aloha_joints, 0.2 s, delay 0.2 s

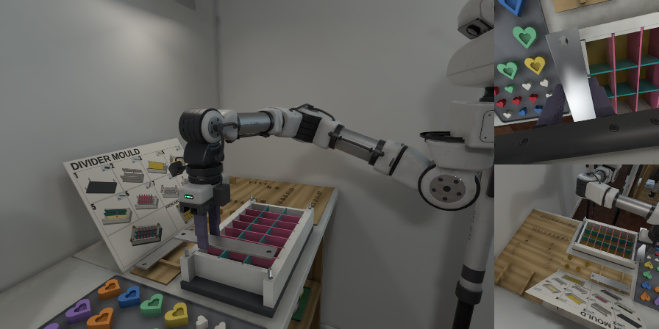R joints 14 109 -87 91 -71 92 76, 686 298 126, 0 0 -100, 4 -100 0, 35. Torso joints 579. Base. Camera 401 711 397, 42 -88 -24, -91 -42 -3
[0.242, 1.902, -1.517, 1.588, -1.241, 1.613, 1.325, 0.32, 0.579, 0.000, 0.000, 0.000]

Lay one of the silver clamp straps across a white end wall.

[0.240, 1.886, -1.539, 1.609, -1.257, 1.586, 1.369, 0.00, 0.579, 0.000, 0.000, 0.000]
